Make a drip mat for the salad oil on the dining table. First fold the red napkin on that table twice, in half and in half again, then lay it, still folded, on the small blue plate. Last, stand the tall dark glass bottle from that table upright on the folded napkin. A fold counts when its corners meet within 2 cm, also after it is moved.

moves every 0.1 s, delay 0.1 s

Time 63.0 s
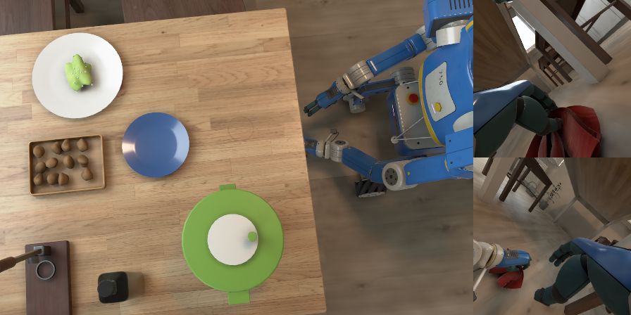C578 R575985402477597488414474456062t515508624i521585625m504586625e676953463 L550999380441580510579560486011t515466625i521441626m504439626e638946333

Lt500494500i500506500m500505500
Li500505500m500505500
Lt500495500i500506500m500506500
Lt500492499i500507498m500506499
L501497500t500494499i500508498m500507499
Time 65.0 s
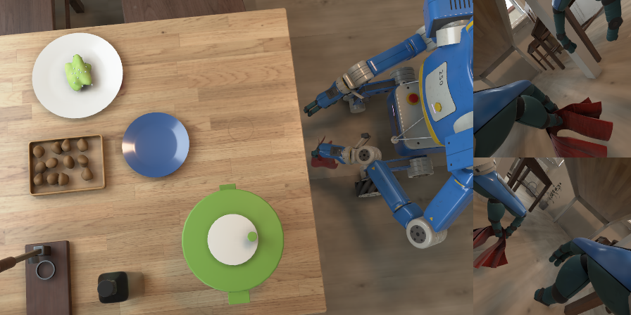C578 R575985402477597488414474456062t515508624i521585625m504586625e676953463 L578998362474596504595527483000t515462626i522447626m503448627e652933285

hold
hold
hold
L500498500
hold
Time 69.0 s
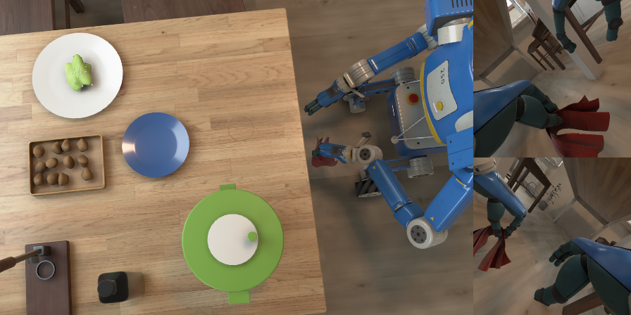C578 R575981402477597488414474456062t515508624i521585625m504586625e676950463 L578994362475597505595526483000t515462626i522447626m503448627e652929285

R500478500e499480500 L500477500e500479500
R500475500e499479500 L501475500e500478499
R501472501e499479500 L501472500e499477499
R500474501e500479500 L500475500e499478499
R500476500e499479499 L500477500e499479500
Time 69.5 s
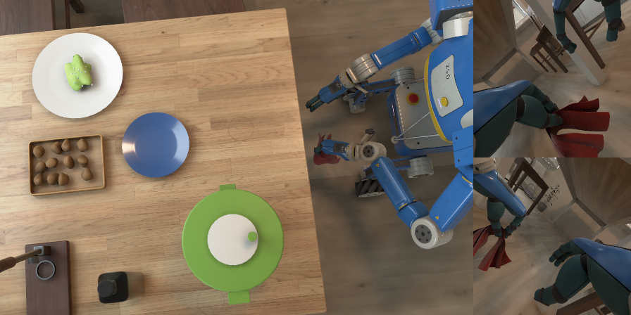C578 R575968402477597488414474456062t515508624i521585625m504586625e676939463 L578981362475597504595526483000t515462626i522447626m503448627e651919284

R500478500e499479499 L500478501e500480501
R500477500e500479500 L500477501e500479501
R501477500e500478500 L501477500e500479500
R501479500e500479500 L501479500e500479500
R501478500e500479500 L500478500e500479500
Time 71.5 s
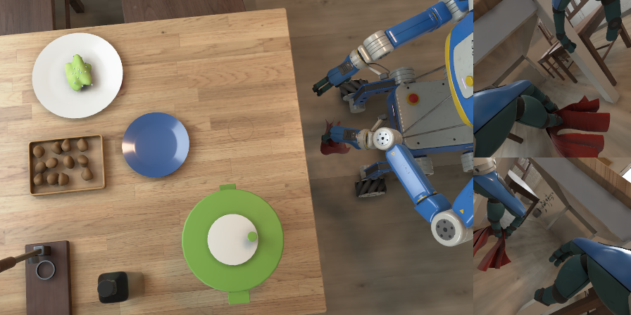C578 R575924402477597488414474456062t515508624i521585625m504586625e676895463 L578937362475597504595526483000t515462626i522447626m503448627e651874284

R500478501e500479500 L500477500e500479500
R500477500e499479500 L500476500e500479500
R501477500e500479500 L501478501e500479501
R501478500e500479500 L500478501e500479501
R501477500e500478500 L500477501e500479501
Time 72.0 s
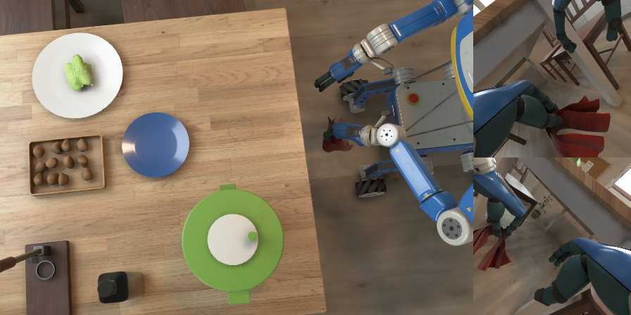C578 R575913402477597488414474456062t515508624i521585625m504586625e675884463 L578926362475597505595526483000t515462626i522447626m503448627e651863284

R500477500e499478500 L501477500e500478500
R500477501e499479500 L501477500e500478500
R500478501e500479500 L500478500e500479500
R501478500e500479499 L500478500e500479500
R501478500e500479499 L501478500e500479500
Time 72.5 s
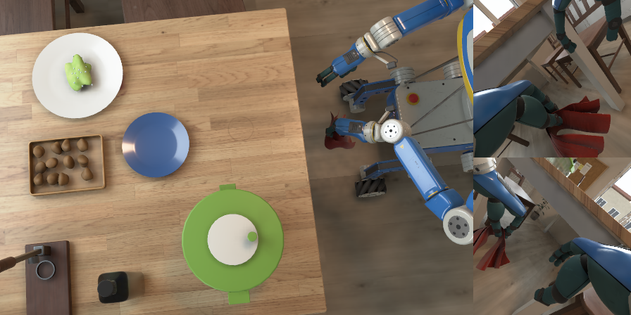C578 R575903402477597488414474456062t515508624i521585625m504586625e675873463 L578916362475597504595526483000t515462626i522447626m503448627e651852284

R501478500e500479500 L501478500e500479500
R500477500e499479500 L501477500e499478500
R500478500e499479500 L500478500e499479500
R501479500e500479500 L500479500e500480501
R501481501e501479500 L501481501e500480502
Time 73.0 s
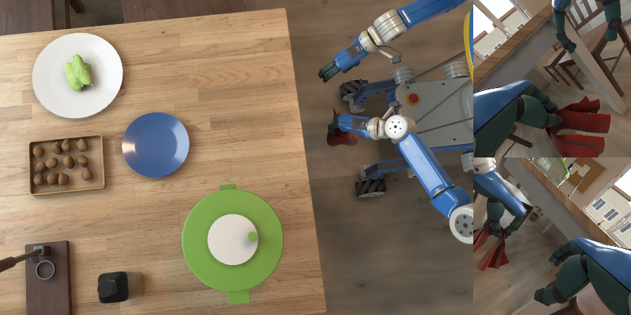C578 R575891402477597488414474456062t515508624i521585625m504586625e675862463 L578904362475597504595526483000t515462626i522447626m503448627e651841284

R501484501e501479500 L501484501e500481502
R501488500e500485500 L500488500e500486502
R501492500e499491500 L500491500e500492500
R500495500e499497500 L501494500
Re499499500
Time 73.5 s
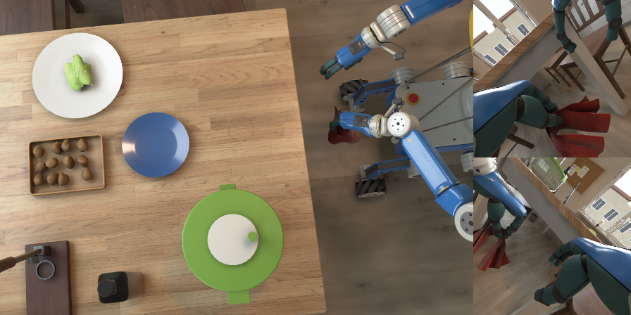C578 R575885402477597488414474456062t515508624i521585625m504586625e676853463 L578898362475597505595526483000t515462626i522447626m503448627e651833285

hold
R501498501 L500498500
hold
hold
hold
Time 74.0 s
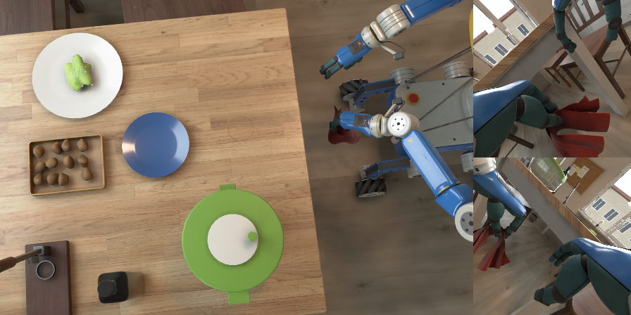C578 R575885402477597488414474456062t515508624i521585625m504586625e676853463 L578898362475597505595526483000t515462626i522447626m503448627e651833285

R501497500 L501497500
R501494500e500496499 L501494500e500496500
R501490500e500491499 L501489501e500491500
R500485500e499486499 L500484501e500486501
R500480500e499482500 L500480501e500482501
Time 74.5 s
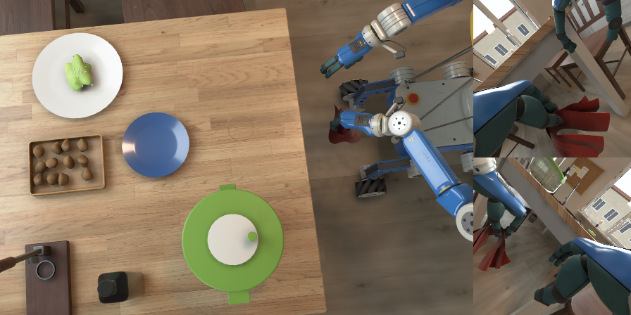C578 R575882402477597488414474456062t515508624i521585625m504586625e676851463 L578895362475597505595526483000t515462626i522447626m503448627e652831285

R500476501e499479500 L501476500e499478500
R501473501e499478500 L501472500e499477498
R501473500e499479500 L501473500e499477499
R501475500e499479500 L500476500e499478500
R501477500e499479500 L501478501e500479501
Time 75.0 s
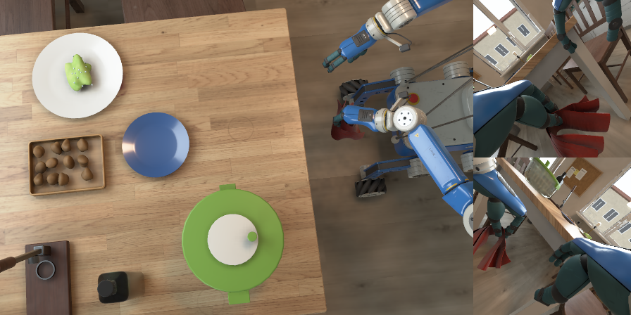C578 R575870402477597488414474456062t515508624i521585625m504586625e676841463 L578883362475597504595526483000t515462626i522447626m503448627e651820284

R501478501e500479500 L501478501e500479500
R501477500e499479500 L501477501e500479500
R500478500e499479500 L500477500e500479500
R500478500e499479499 L500478500e500479500
R501478501e500479499 L501478500e500479500
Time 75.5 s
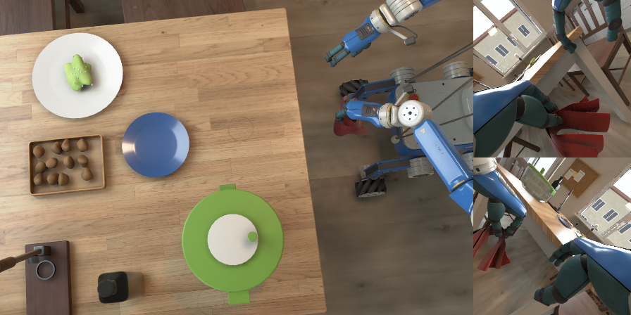C578 R575859402477597488414474456062t515508624i521585625m504586625e675830463 L578872362475597504595526483000t515462626i522447626m503448627e651809284

R501477501e500479500 L501478500e500479500
R501478500e499479500 L501478500e500479500
R501477500e499479500 L501477500e499479500
R501478500e500479500 L501478501e499479500
R501479501e500479500 L501479501e500480501
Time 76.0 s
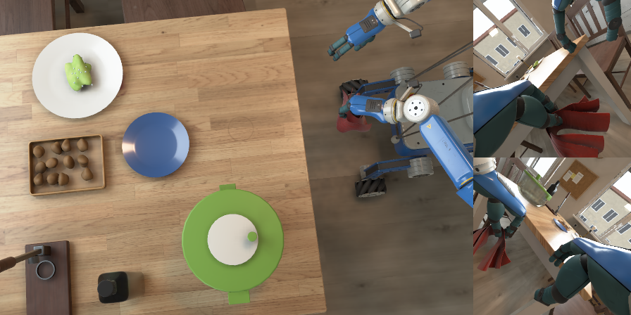C578 R575849402477597488414474456062t515508624i521585625m504586625e676819463 L578862362475597504595526483000t515462626i522447626m503448627e651798284

R501479501e500479500 L501478501e500479501
R501477501e499479500 L500477500e500478500
R500477500e499479500 L500477500e499478500
R500478500e499479499 L501478500e500479500
R501477500e499479499 L501477500e500479500
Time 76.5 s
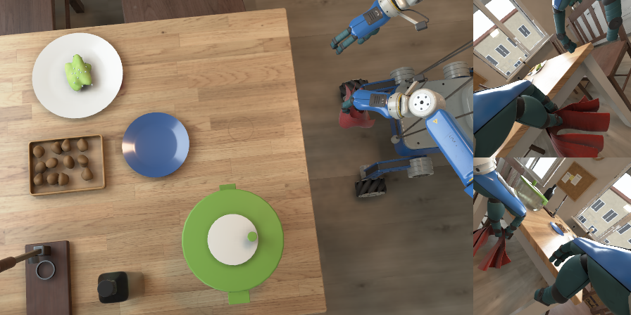C578 R575837402477597488414474456062t515508624i521585625m504586625e676808463 L578850362475597505595526483000t515462626i522447626m503448627e651787284

R501478500e500479500 L501478500e500479500
R501479500e500479500 L501478501e500479501
R501478501e500478500 L501478501e500479501
R501478501e500478500 L501478500e500479501
R501480501e500478500 L501481500e500479501
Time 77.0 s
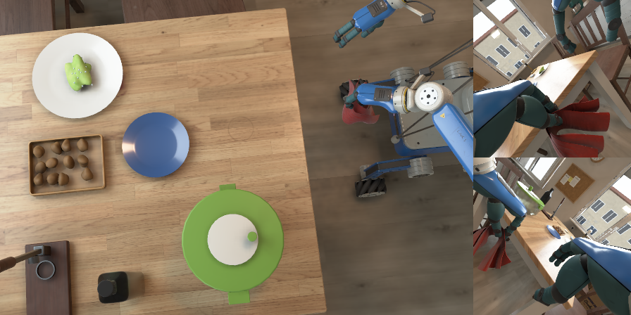C578 R575827402477597488414474456062t515508624i521585625m504586625e676797463 L578840362475597505595526483000t515462626i522447626m503448627e651776284

R501485500e500480500 L501484500e500482502
R501490500e500487500 L500489501e500488502
Re499495500 Le500495501
hold
L501498500
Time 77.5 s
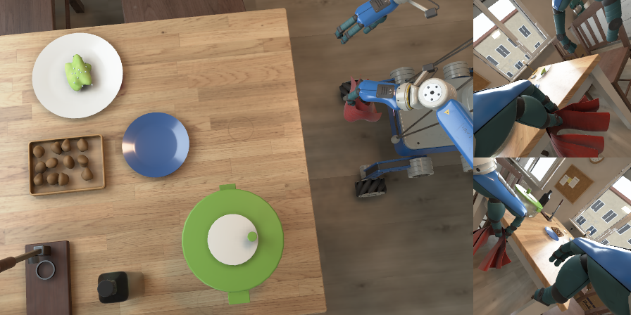C578 R575821402477597488414474456062t515508624i521585625m504586625e676789463 L578834362475597505595526483000t515462626i522447626m503448627e652769285

hold
hold
hold
hold
hold
hold
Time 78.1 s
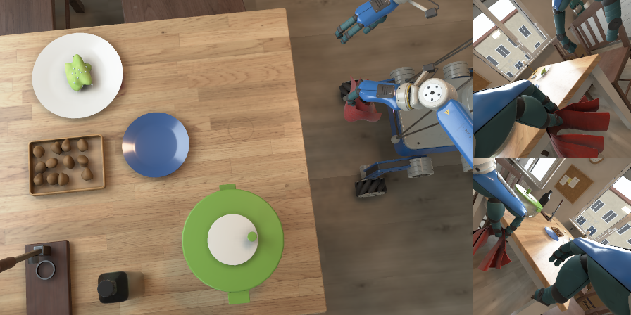C578 R575821402477597488414474456062t515508624i521585625m504586625e676789463 L578834362475597505595526483000t515462626i522447626m503448627e652769285

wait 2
Le514510505
Le530520512
Le540526519
Le541525524
R501498501 Le539523527
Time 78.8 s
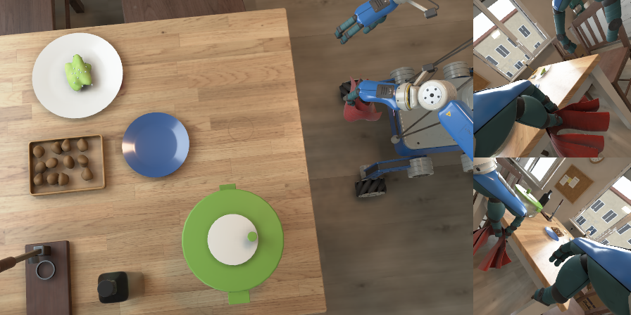C578 R575821402477597488414474456062t515508624i521585625m504586625e676789463 L578834362475597505595526483000t515462626i522447626m503448627e662775289

Le538522532
Le535519535
Le533517538
Le531514542
Le528512544
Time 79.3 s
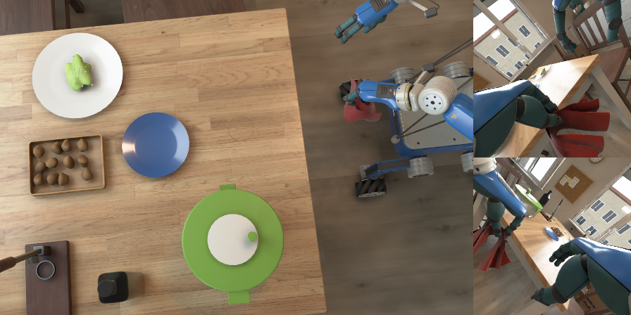C578 R575821402477597488414474456062t515508624i521585625m504586625e676789463 L578834362475597505595526483000t515462626i522447626m503448627e680786306

Le520507535
hold
hold
hold
hold
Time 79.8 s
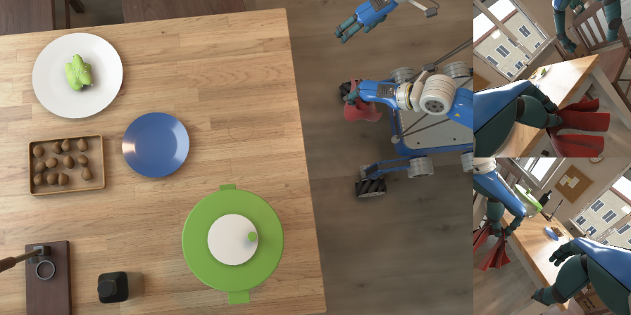C578 R575821402477597488414474456062t515508624i521585625m504586625e676789463 L578834362475597505595526483000t515462626i522447626m503448627e688789319

hold
hold
hold
hold
R505499503500499501500t500513500i500488500m500488500 L496495501499499493500
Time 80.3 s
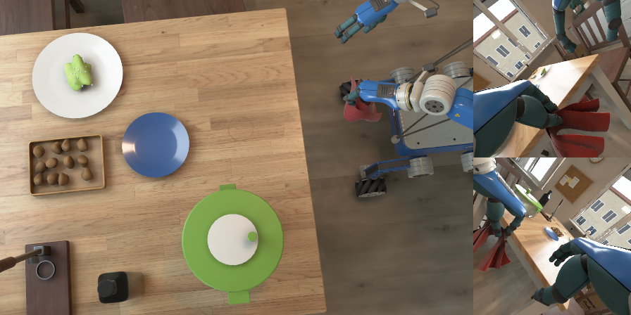C578 R575821402477597488414474456062t515508624i521585625m504586625e676789463 L578834362475597505595526483000t515462626i522447626m503448627e688789319

R509500507499498502500 L492491502497499485500
R511501509499497503500t500512500i500488500m500488500 L489487503497499481500
R511501510499498503500t500501500i500498500m500499500 L489488503496499481500
R511501509498498502500t500505499i500496499m500499500 L489488504496499481500
R511500509498498502500t500499500i500499500 L490489504497499481500e452495503
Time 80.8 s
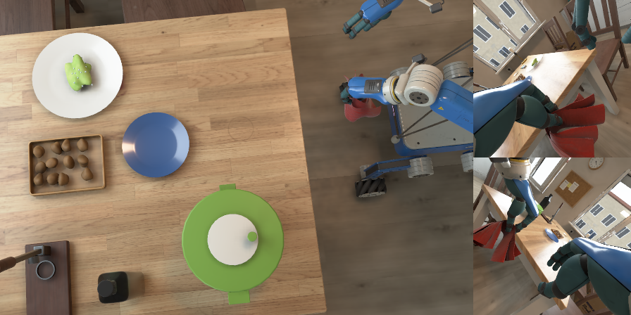C578 R578821404475596487416471454037t515521624i521572625m504573625e680787468 L575831363494600501598506484000t515462626i522447626m503448627e673790320

R511501509499498503500t500503500i500496500m500498500 L490489503497499481500e449491497
R511501509499498503500i500499500m500496500 L490489502497499481500e448487495
R511501508499498503500t500503500i500499500m500499500 L490489502497499481500e449484498
R511500509498498502500t500501500m500498500 L489489502496499481500e452482504
R512501509498498502500 L489490503496499481500e455480507
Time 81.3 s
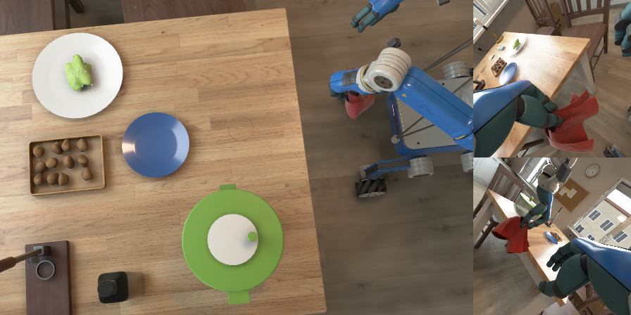C578 R583822409471594483419466452032t515523624i521569625m504571625e685783476 L571826364528596496595472486000t515462626i522447626m503448627e648785319

R511501509499498502500 L490490503497499483500e459479507
R507500505499498502500 L495493502498500489500e475486503
R503499501500499501500 L499496500
hold
hold
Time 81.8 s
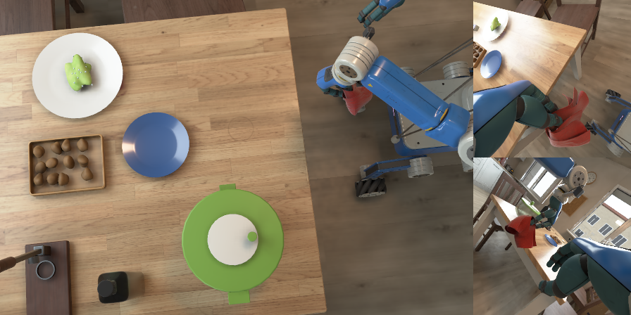C578 R587823413468593480422462450031t515524624i521569625m504570625e688779482 L567822365553584492584446489000t515462626i522447626m503447627e632777321

hold
hold
hold
B503500500
B513500500
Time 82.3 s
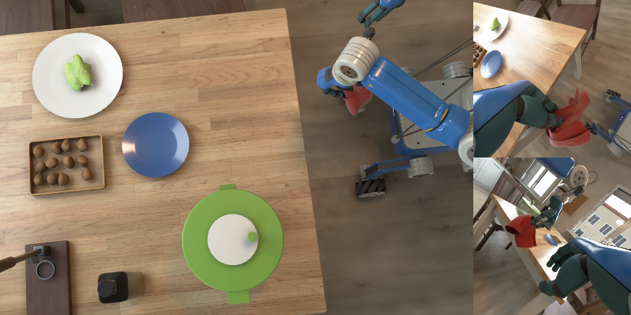C578 R587823413469593480422463450031t515524624i521569625m504570625e688779481 L567822365553585492584447489000t515462626i522447626m503447627e632777321

B527500500
B541499501
B551499501
B557499501
B560499500
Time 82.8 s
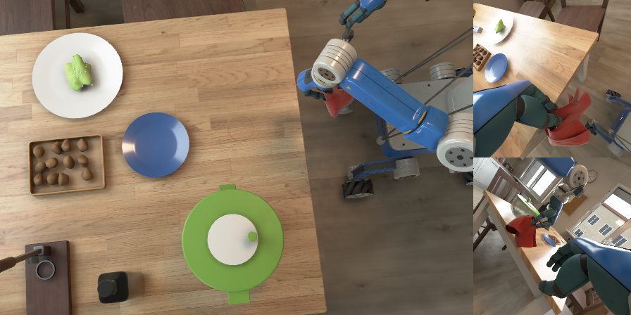C578 R575823411468593480422462450031t515524624i521569625m504570625e672779480 L555821363552585492584447489000t515462626i522447626m503447627e616777320

B557499500
B551499501
B539499501
B527499500
B512500500
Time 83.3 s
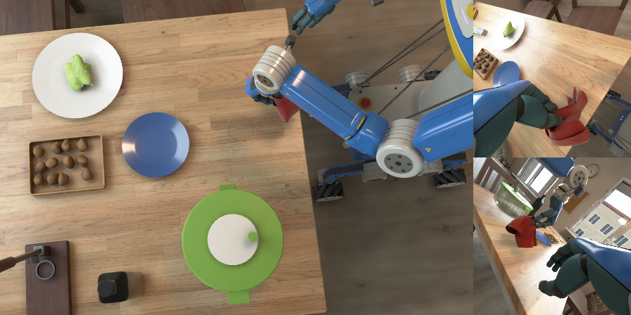C578 R541824407469593480422463450031t515524624i521569625m504570625e644779477 L522823360553584493584446489000t515462626i522447626m503447627e588777316

hold
hold
hold
hold
hold
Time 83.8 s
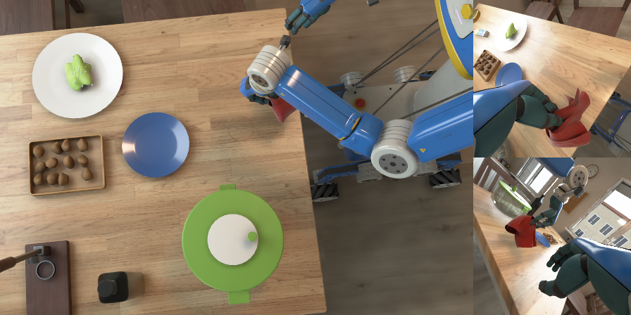C578 R540823407468593480422463450031t515524624i521569625m504570625e641779476 L521821359552585492584447489000t515462626i522447626m503447627e585777316

hold
hold
hold
R502498500
hold
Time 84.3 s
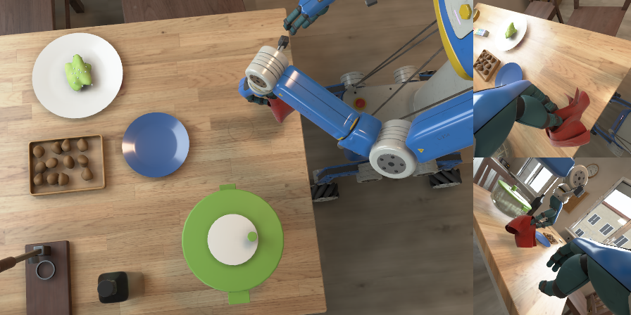C578 R539823407469593480422463450031t515524624i521569625m504570625e641779476 L520822359553585492584447489000t515462626i522447626m503447627e585777316

hold
hold
hold
hold
hold
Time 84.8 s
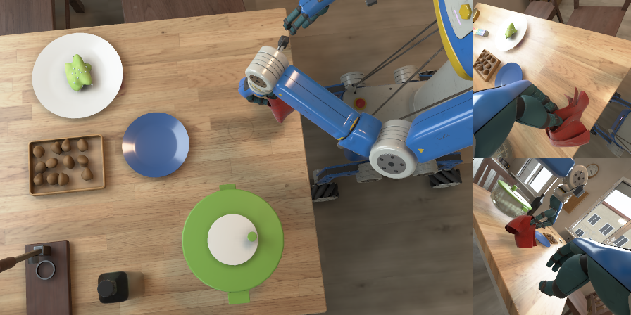C578 R539823407469593480422463450031t515524624i521569625m504570625e641779476 L520822359553585492584447489000t515462626i522447626m503447627e585777316

hold
hold
L495512505e492495499
L489526511t502471488i497520491m501511494e484489500
L484531510t502475491i498517493m501509495e481487503
L482529506t501478492i498515494m502508496e484489509
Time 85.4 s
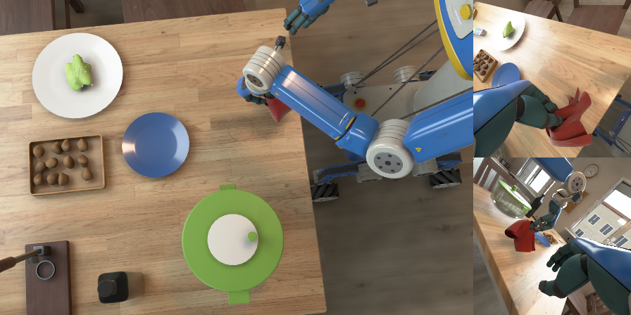C578 R540823407469593480422463450031t515524624i521569625m504570625e641779476 L518826361553585492584447489000t515462626i522447626m503447627e582775316

L479527501501500501500t500480493i496512495m502507496
L477525496t500481494i493510496m501508496
L474524492t500482495m500507497
L473523490t501483495i498510496
L477517491t501484495
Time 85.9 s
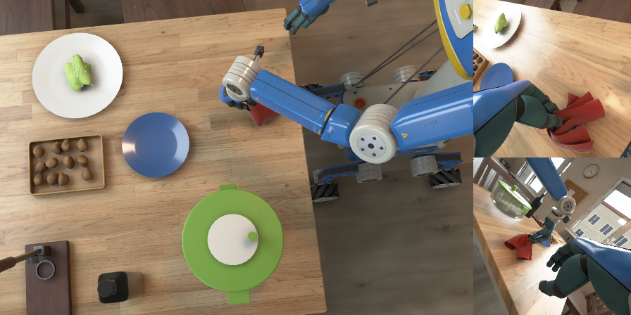C578 R539823407469593480422463450031t515524624i521569625m504570625e641779476 L506842361553585493584447489000t515463626i521447626m504448626e572769323

L484511494m501506497
L492505496t501490497i499506498m500502498
Lt500499498i499497499m500496498
Lt500505498i499489500m500491499
L502499498500500500500t500506498i499490499m500491499
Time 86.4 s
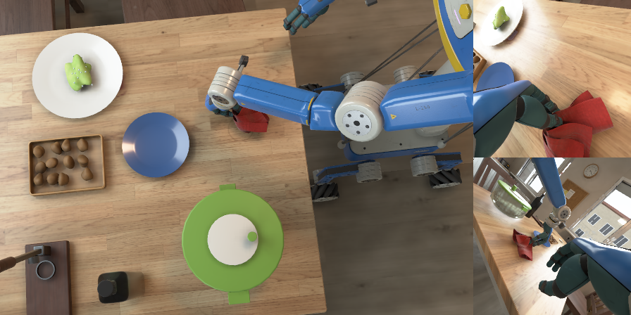C578 R539823407469593480422463450031t515524624i521569625m504570625e641779476 L498848359553585493584447489002t515463626i522446626m504446626e565762332

Lt500507499
Lt500503500i500499500m500498500
hold
L500498500t500503500i500498500m500498500
L493497500501500503500
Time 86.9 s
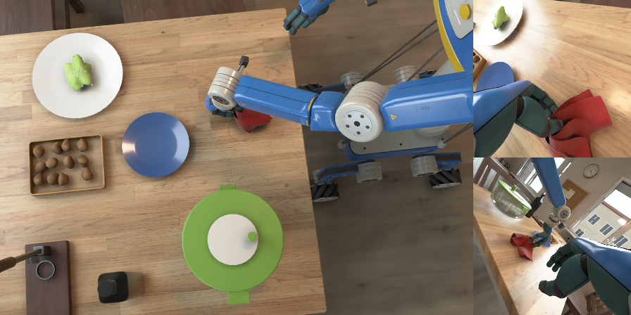C578 R539823407469593480422463450031t515524624i521569625m504570625e641779476 L498848358553585493584447488016t515469624i521437626m504437625e565762331

L485496500501500506500t500502500
L482494499501500509500
L483491499502500511500t500505500i500495500m500495500
L491486499502500514500
L500479498502500516500
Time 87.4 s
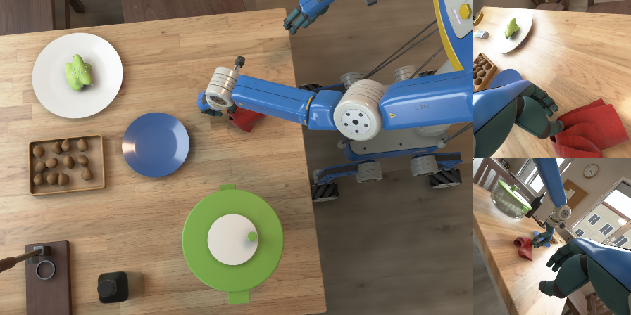C578 R539823407469593480422463450031t515524624i521569625m504570625e641779476 L492847358545589494588455488021t515471624i521435625m504435625e564761331

L507471498503500518500
L509467498503500518500
L510471498503500518500
L511478499503500518500
L514487498504501517500
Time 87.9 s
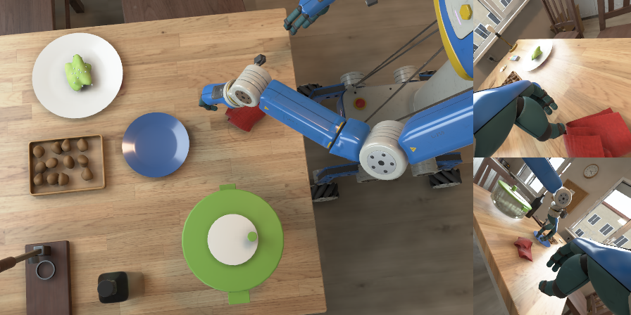C578 R540823407469593480422463450031t515524624i521569625m504570625e641779476 L491835358516599497598483487030t515476624i521430625m504431625e580773313

L519494498504501516500
L527497497503502515500
L535498497503503515500
L542499496503504515500e553512480
L549499496504505514500e559509481
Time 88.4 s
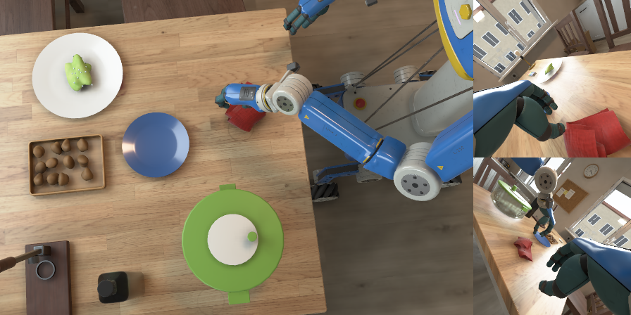C578 R539823407469593480422463450031t515524624i521569625m504570625e641779476 L501830357484599503597516484030t515476624i521430625m504431625e601782304

L554499496504506514500e565506484
L559500495503506514500
L565501495503507513500
L564500495503507512500
L542500497502505508500
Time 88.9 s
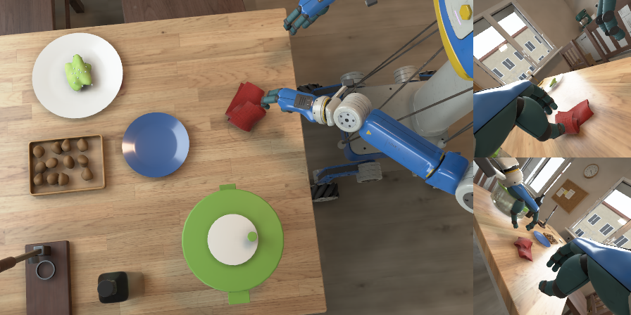C578 R539823407469593480422463450031t515524624i521569625m504570625e641780476 L529830356461591512588541476030t515476624i521430625m504431625e637784297

L516500499
hold
hold
hold
hold
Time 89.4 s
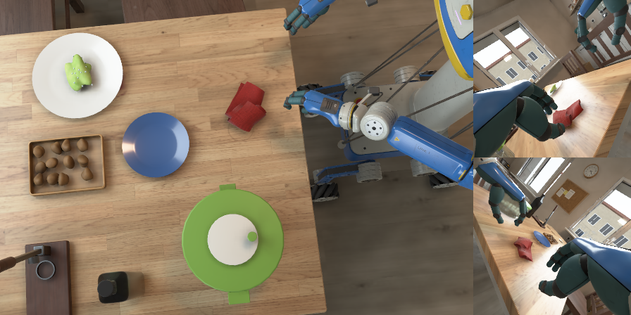C578 R540823407469593480422463450031t515524624i521569625m504570625e641780476 L539830356455588515584547473030t515476624i521430625m504431625e649782298

L502499500
L502500500
hold
hold
hold
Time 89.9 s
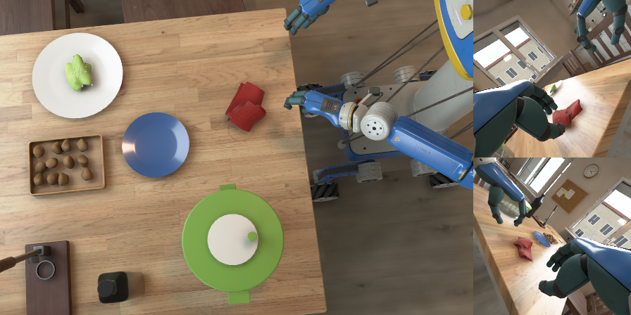C578 R540823407469593480422463450031t515524624i521569625m504570625e641780476 L539830356455588515584547473030t515476624i521430625m504431625e650782298

hold
R490503489499505502500 L491500501501509501500
R479508477499510503500 L481503501502517503500
R472510470498511504500 L475505498502519504500
R472509471498509506500 L475505497503515504500
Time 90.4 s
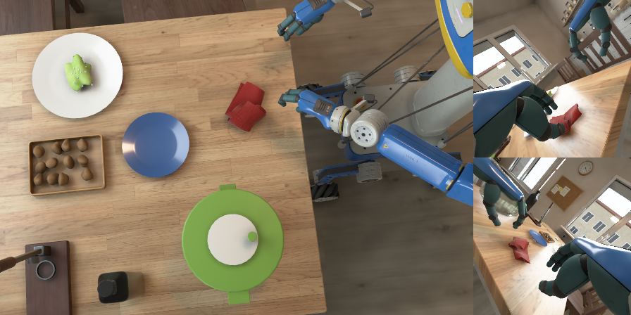C578 R536825403465592481419460456031t515524624i521569625m504570625e641784466 L536831357455587521579549464030t515476624i521430625m504431625e641780290

R473509472497506507500 L476504500503511505500
R475509474496503508500 L478503503503506506500
R475509476495500509500 L479503505504501507500
R475510476495498511500 L478503505504497509500
R475511476494495513500 L479504505505492510500
